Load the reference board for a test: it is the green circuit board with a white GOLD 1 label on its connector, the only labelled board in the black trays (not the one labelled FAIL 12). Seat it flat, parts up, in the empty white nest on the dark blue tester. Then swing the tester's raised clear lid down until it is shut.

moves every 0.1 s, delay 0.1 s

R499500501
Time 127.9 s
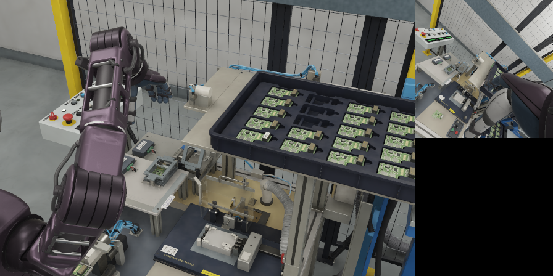C534 R468619458500600500541500591081t513490603i518589604m503590605r489590602l476588586e459608378

Rm500499500
Ri498500500m500484499r500491501l500498501
Ri496500500m500463488r500464495l502480506
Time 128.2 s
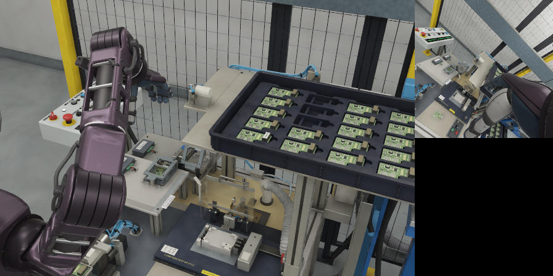C534 R468619458500600500541500591081t513490603i518589604m503589605r489590602l476588586e459608378

Ri496500500m501452468r502446473l505455497
Ri497500500m502463463r502455456l506448474
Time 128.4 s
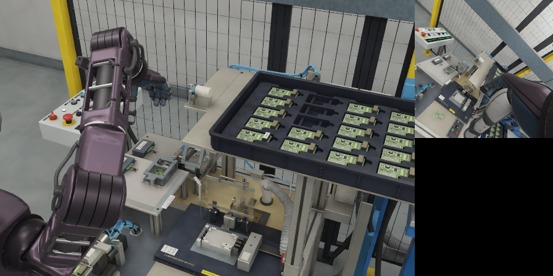C534 R469619458500600500541500591074t513490603i515589604m503563600r489567602l477577590e459608378

Rm502483472l504466460
Rr501496480l502488467
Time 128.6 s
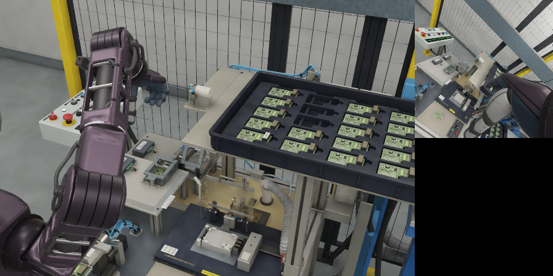C534 R469619458500600500541500591061t513490603i513589604m505538573r491534570l481536575e459608378

Rm500499494l500499487
Rt500501500i500499500m500500496r500501495l500500495
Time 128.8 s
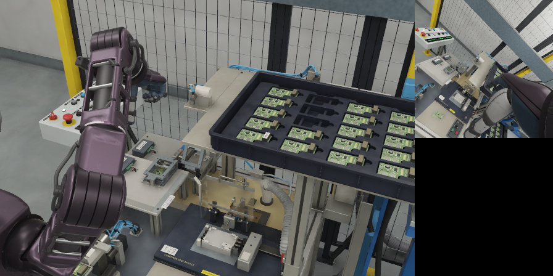C534 R469619458500600500541500591061t513489603i513589604m505537566r492533560l482532553e459608378

R502501503t500508501i499491500
R507503505t500512496i500488495
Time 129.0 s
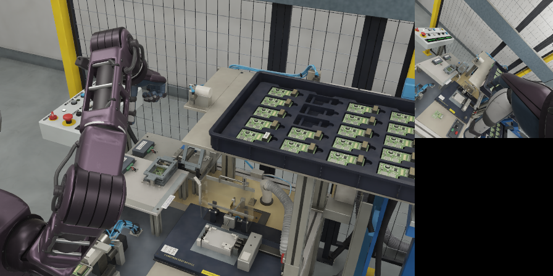C534 R469619458500600500541500591057t513492604i513586604m505537563r492534556l482532551e459608378

R515507509500500499500t500515490i500485488
R522510513499500498500t500513487i500488488
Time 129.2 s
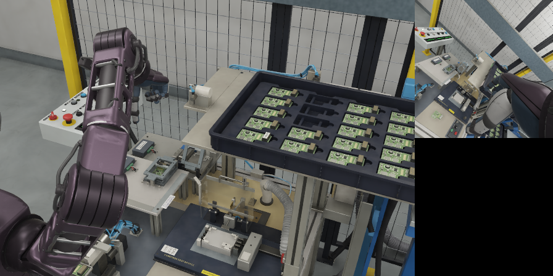C534 R471620459500600500541500591041t513502601i513575600m505537563r492534555l482532550e461609379

R530513518t500510490i500490492
R537515522499500498500t500504499i500497500m500500499
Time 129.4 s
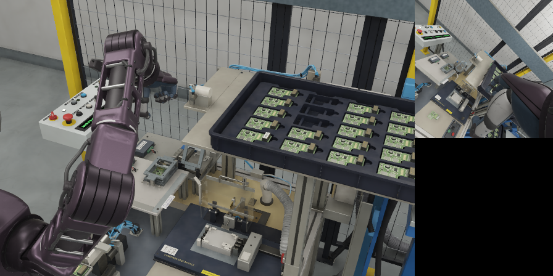C534 R476622461501600499541500591033t513508594i513569593m505537563r492534555l482532550e462609380

R542518524500500497500t501512498i502489497m500500497r500500498l501501499
R545520525500500497500t500502498i500499499m500499500r500500501l500501500
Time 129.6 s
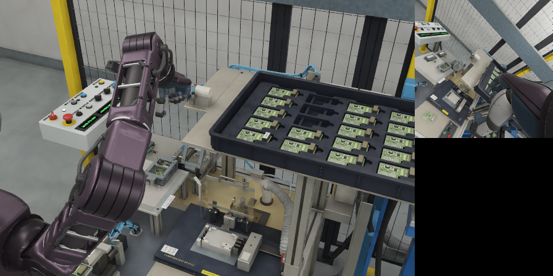C534 R483625466502600499541500591028t513511593i513567593m505537562r492534555l482532550e465609384

R545519525500500497500m500500501r500500501
R547519526500500497500t500499499i500501500r500500501l500500501
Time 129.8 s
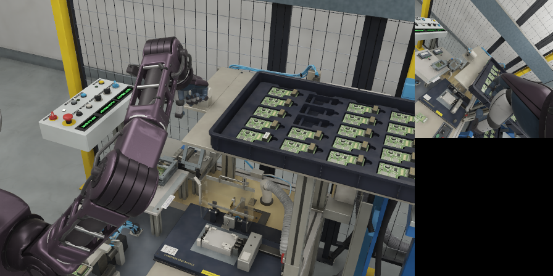C534 R495630472504600499541500591023t513515591i513564591m505536562r492534555l482533550e471612391

R547520526499500497500t500499500i500502500
R547520526499501497500i500501500
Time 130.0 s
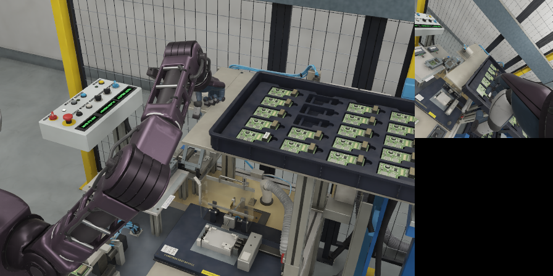C534 R502633476505600498541499591023t513514591i513564591m505537563r492534556l482533550e473612394

R546519526500501496500
R545519526500500496500
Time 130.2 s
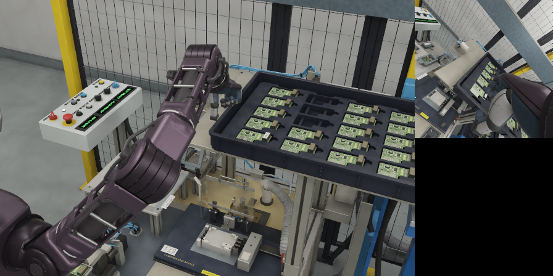C534 R512637481507600497541500591024t513514591i513565591m505537563r492534556l482533550e477614401

R544521526500500496500
R543524527500500497500
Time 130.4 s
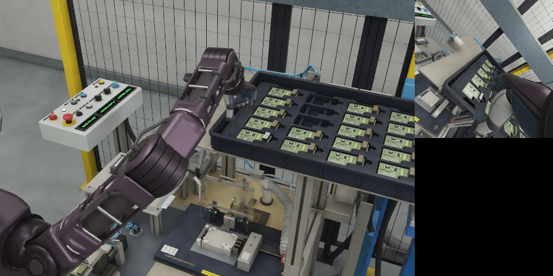C534 R521641486509600497541499591025t513514591i513565591m505537563r492534556l482533550e480617407

R538528526500500497500
R532530525
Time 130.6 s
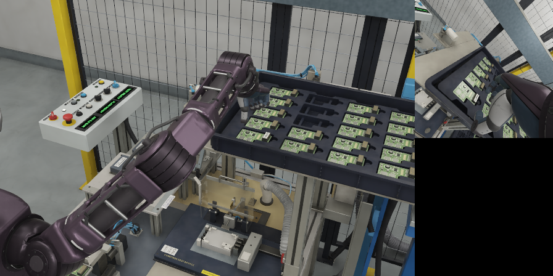C534 R531648493511599496541499591025t513514591i513565591m505537563r492534556l482533550e484623419

R523529522
R515527518
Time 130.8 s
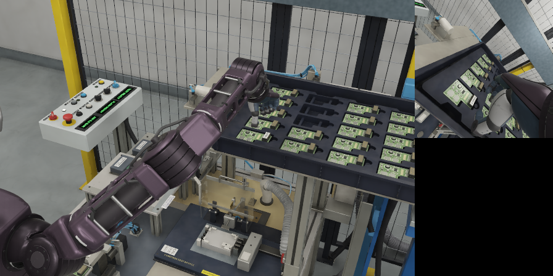C534 R536653497512599496541499591025t513514591i513565591m505537563r492534556l482533550e485625423

R509521513
R504515508
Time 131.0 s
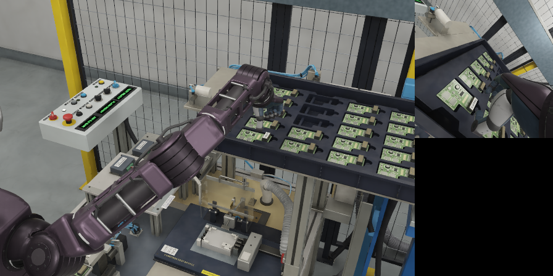C534 R539659501512599496541499591025t513514591i513565591m505537563r492534556l482533550e486631429

R501508504
R499503501500500499500
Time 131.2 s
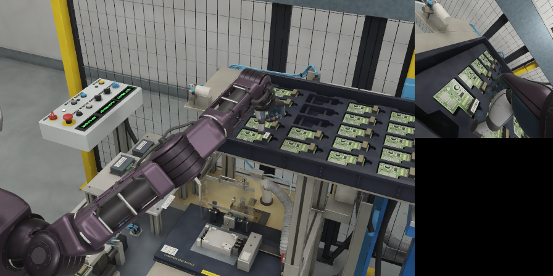C534 R540662502512599496541498591025t513514591i513565591m505537563r492534556l482533550e487632430

hold
R498499500
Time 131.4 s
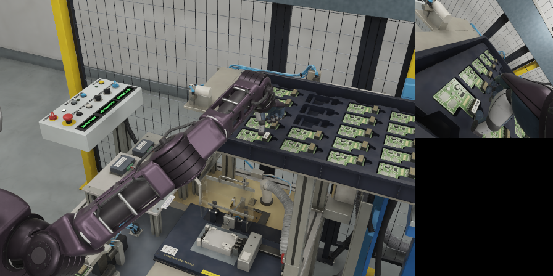C534 R540662502513599496541498591025t513514591i513565591m505537563r492534556l482533550e487632430

hold
hold
hold
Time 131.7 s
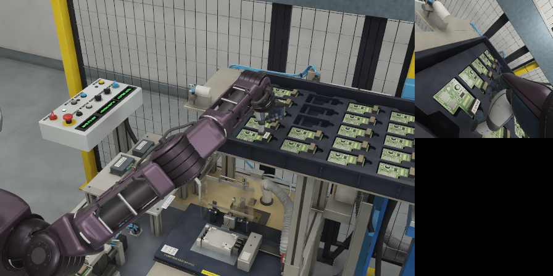C534 R540662502513599496541498591025t513514591i513565591m505537563r492534556l482533550e487632430

hold
hold
R497498499
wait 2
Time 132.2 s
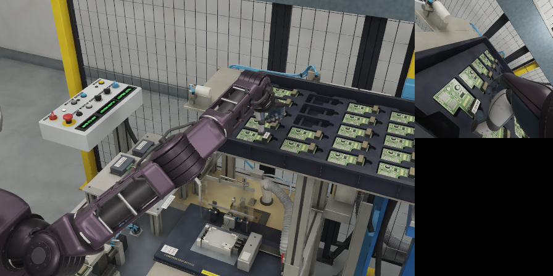C534 R540661502513599496541498591025t513514591i513565591m505537563r492534556l482533550e487631430

R498499499
hold
hold
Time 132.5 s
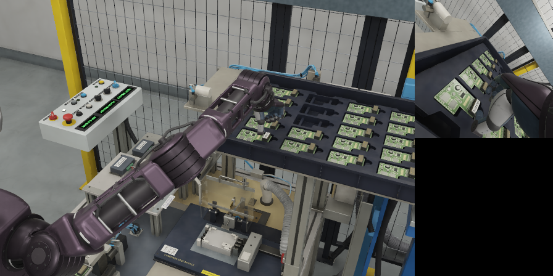C534 R539661502513599496541498591025t513514591i513565591m505537563r492534556l482533550e487631430

R499505499
R500510498
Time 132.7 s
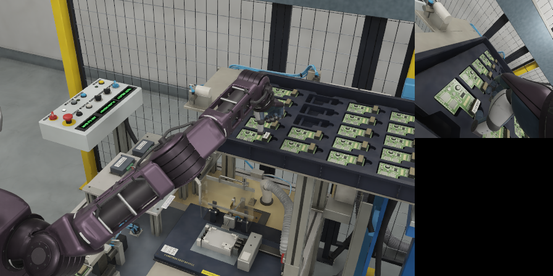C534 R539662502513599496541498591025t513514591i513565591m505537563r492534556l482533550e487631429

R501514498
R500514499
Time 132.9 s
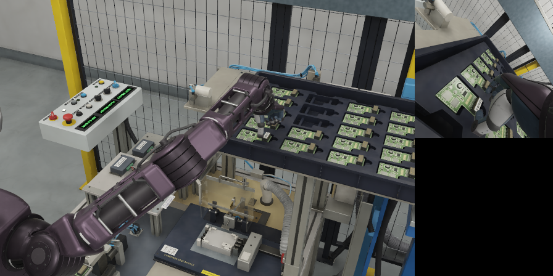C534 R540664502513599496541498591025t513514591i513565591m505537563r492534556l482533550e487632429

R499512499
R499509499
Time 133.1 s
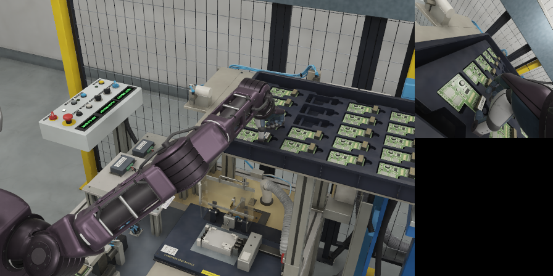C534 R540668502513599496541498591025t513514591i513565591m505537563r492534556l482533550e488633427

hold
hold
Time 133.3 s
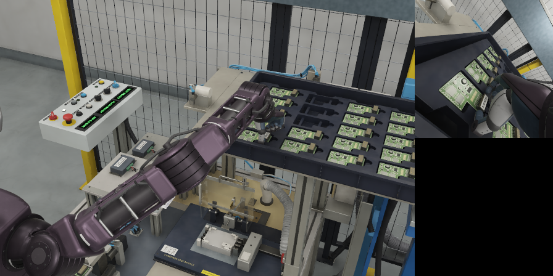C534 R540668501513599496541498591025t513514590i513565591m505537563r492534556l482533550e489633427

hold
Rt500504500i500495500
hold
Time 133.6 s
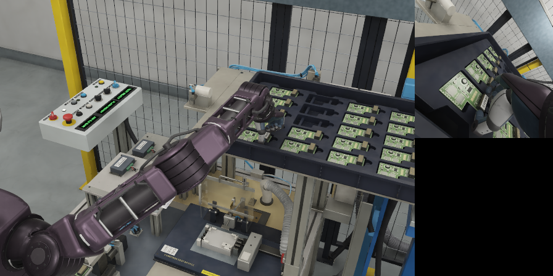C534 R540668501513599497541498591024t513514590i513565591m505537563r492534556l482533550e489633427

hold
Rt501502500i501495500
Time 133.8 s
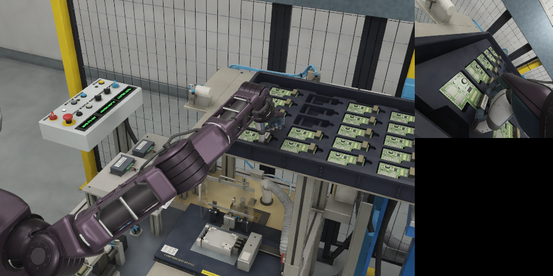C534 R540669501513599497541498591020t513517590i514562591m505537563r492534556l482533550e489633427

Ri501496500
Rt500498500i500495500
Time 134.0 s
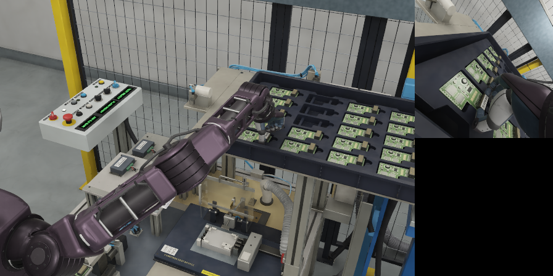C534 R540669501513599496541498591018t513517590i514560591m505537563r492534556l482533550e489633427

Rt500499500i500499500
Rt500505499i500495498m500500497r500500498l500500498
Rt501511498i502492496
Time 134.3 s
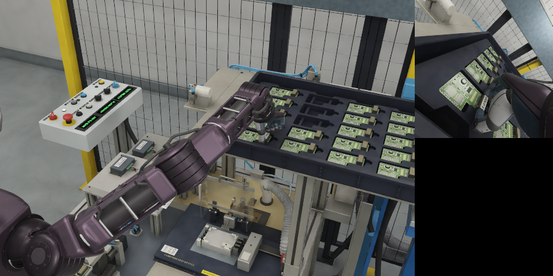C534 R540669501513599496541498591018t513516590i514558591m505537563r492534556l482533550e489633427

Rt501511498i502491496r500500497l501500498
Rt501512497i502488496m500500497l501501498
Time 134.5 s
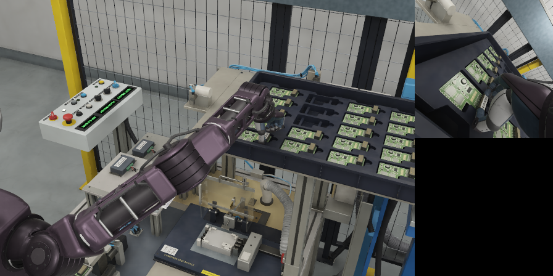C534 R540669501513599496541498591016t513518590i514558591m505537561r492534554l482533549e489633427

Rr500500498
Rm500500497r500500498l500500498
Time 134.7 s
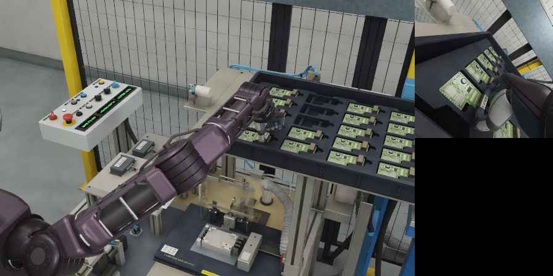C534 R540669501513599496541498591016t514519590i515558591m505537559r492534553l482533548e489633427

Ri502487494m500500497r500500498l500500498
hold
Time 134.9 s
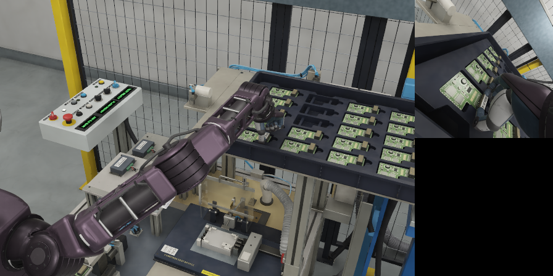C534 R540668501513599496541498591016t513519591i514558592m505537557r492534552l482534546e489633427

Rm500500498r500500498l500500498
R499497500m500500498r500500498
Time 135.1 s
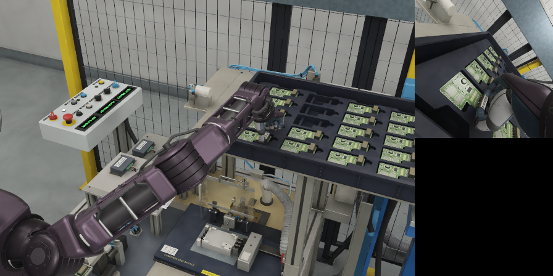C534 R540668501513599496541498591016t513519591i514558592m505537555r492534551l482534545e489633427

R499493500
R498487500
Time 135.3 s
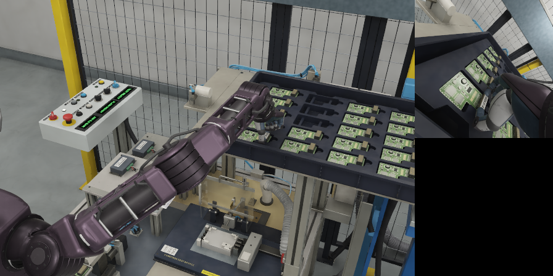C534 R540668501513599496541498591016t513519591i514558592m505537554r492534549l482534544e489633427

R497482499t501512495m500501499r500501499l500501499
R497476497
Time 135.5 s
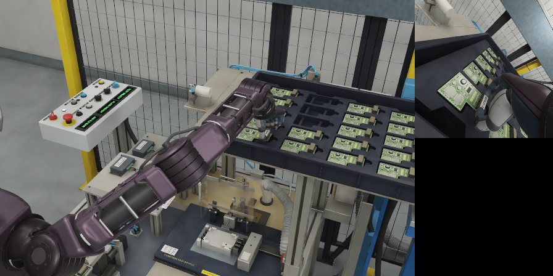C534 R540665501513599496541498591016t514519591i514558592m505537554r492534549l482534544e488632427

R497472496
R496475495
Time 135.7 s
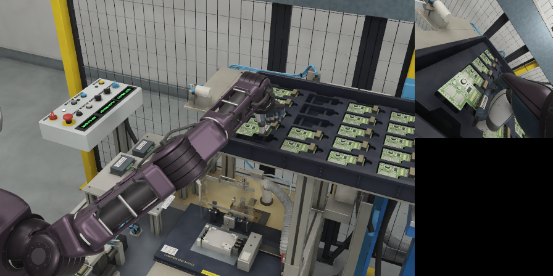C534 R540659501513599496541498591016t514519591i514558592m505538553r492535548l482535543e487631429

R496482495r500501499l500501499
R497490496
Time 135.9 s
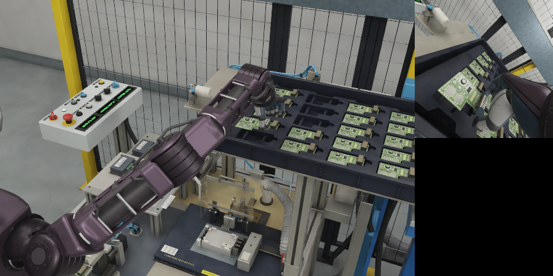C534 R539655500513599496541498591016t514519591i514558592m505538553r492535548l482535543e486630429

hold
hold
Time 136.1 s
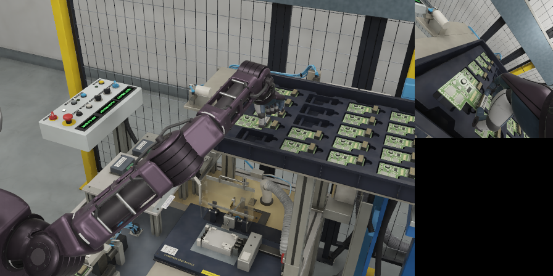C534 R539655499513599496541498591016t514519591i514558592m505538553r492535547l481535542e486629429

hold
R495499492
R491498483
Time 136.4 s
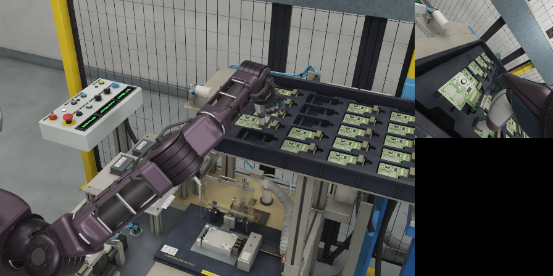C534 R539655499513599496541498591016t514519591i514558592m505538553r492535547l481536542e486629428

R486496468
R481495458
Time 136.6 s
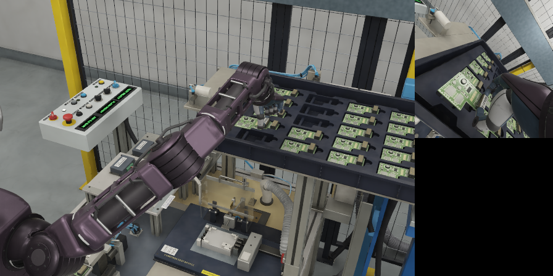C534 R537654495513599496541498591016t514519591i514558592m505538553r492535547l481536542e487627419

R477495450500500501500
R476497447500499501500
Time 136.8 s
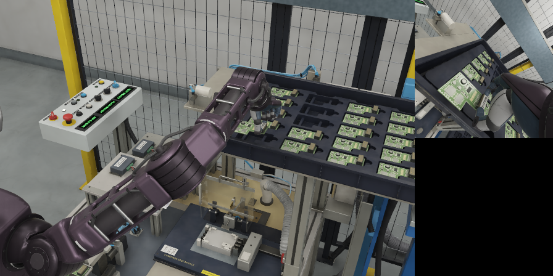C534 R534654486513599497541497591016t514519591i514558592m505538553r492535547l481536542e487625407

R476505447
R478516450499499501500e500519442
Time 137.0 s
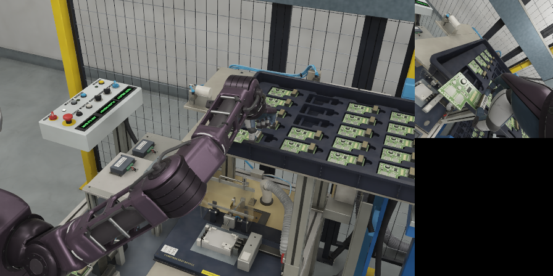C534 R530653476513599497541497591016t514519591i514558592m505538553r492535547l481536542e487627394

R482532460
R486545472
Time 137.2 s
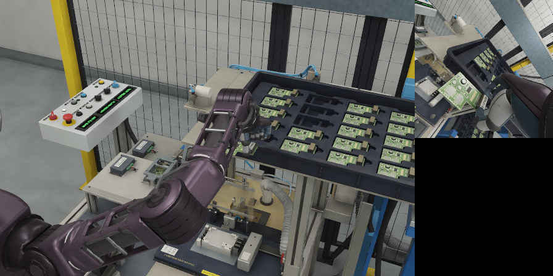C534 R526657466513599498540497592016t514519591i514558592m505538553r492535547l481536542e488632383

R492555485
R496558494
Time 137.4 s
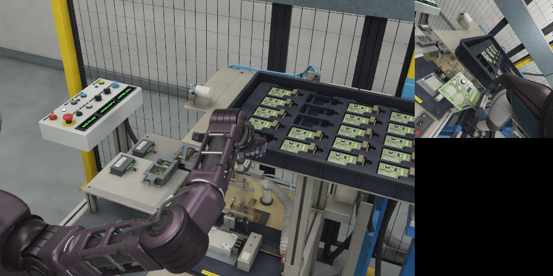C534 R523667461512599497540497592016t514519591i514558592m505538553r492535547l481536542e490640378

R497559498e509532489
R497558498e506526491
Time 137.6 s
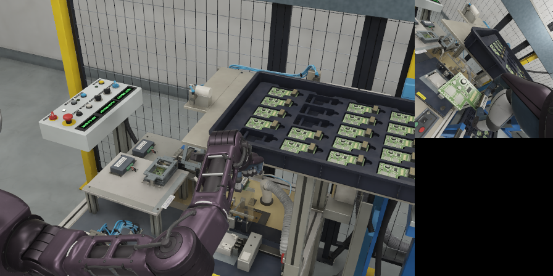C534 R523679460512599497540498592016t514519591i514558592m505538553r492535547l481536542e492647376

R497558498e504520493
R497559498e503514496
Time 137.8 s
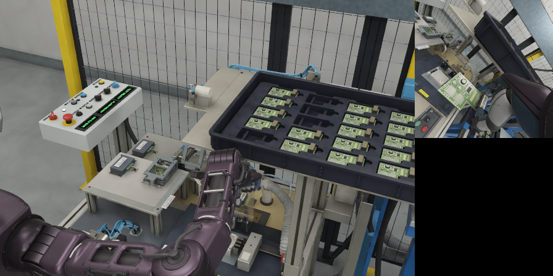C534 R523687460512599497540498592016t514519591i514558592m505538553r492535547l481536542e492649375

R498558498
R498558497
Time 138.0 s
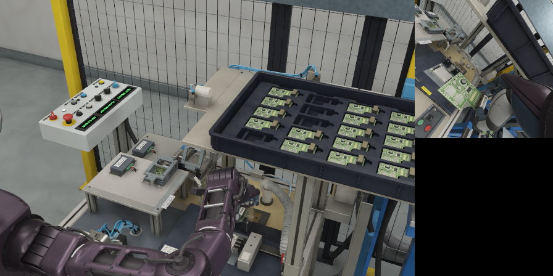C534 R522702459512599497540498592016t514519591i514558592m505538553r492535547l481536542e494653374

R498554498
R498548498
